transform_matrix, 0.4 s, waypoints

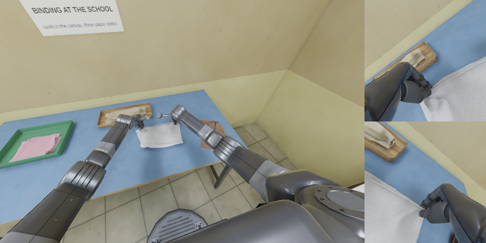R 649 -137 48, 6 -1 -100, 99 -14 6, 0, tips 15 39 125, 21 53 126, 4 52 127, -12 47 121, -27 49 110. L 683 86 39, 10 -11 -99, -99 7 -10, 0, tips 15 -39 125, 23 -48 125, 4 -49 126, -12 -47 121, -27 -49 109. Base. Camera 71 -22 674, 66 -19 -73, -27 -96 0
right matrix: 0.140 0.989 0.056 0.649 0.990 -0.140 -0.006 -0.137 0.002 0.057 -0.998 0.048; gripper: 0.000; thumb: 0.015 0.039 0.125; index: 0.021 0.053 0.126; middle: 0.004 0.052 0.127; ring: -0.012 0.047 0.121; little: -0.027 0.049 0.110
left matrix: -0.084 -0.992 0.096 0.683 -0.991 0.073 -0.113 0.086 0.105 -0.105 -0.989 0.039; gripper: 0.000; thumb: 0.015 -0.039 0.125; index: 0.023 -0.048 0.125; middle: 0.004 -0.049 0.126; ring: -0.012 -0.047 0.121; little: -0.027 -0.049 0.109
base: 0.000 0.000 0.000

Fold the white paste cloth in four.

right matrix: 0.140 0.988 0.058 0.650 0.990 -0.140 -0.005 -0.137 0.004 0.058 -0.998 0.048; thumb: 0.017 0.058 0.119; index: 0.021 0.044 0.122; middle: 0.005 0.044 0.123; ring: -0.012 0.047 0.122
left matrix: -0.083 -0.993 0.083 0.683 -0.991 0.074 -0.108 0.086 0.102 -0.091 -0.991 0.040; gripper: 0.011; thumb: 0.015 -0.030 0.124; index: 0.022 -0.062 0.126; middle: 0.004 -0.064 0.126; ring: -0.013 -0.065 0.122; little: -0.029 -0.067 0.110
